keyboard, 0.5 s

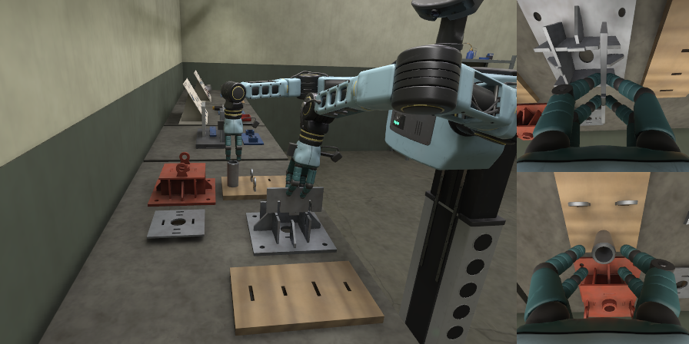R -79 361 1136, 0 100 0, 12 0 -99, 46, tips 19 -31 131, 19 31 131, -19 31 131, -19 -31 131. L 110 348 798, -19 98 -3, 8 -1 -100, 0, tips 19 9 130, 19 -7 131, -19 -7 131, -19 9 130. Base. Camera 498, 1 35 94, 100 -3 0

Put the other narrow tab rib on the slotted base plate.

R> x1 L> a1 f2 w2 q1
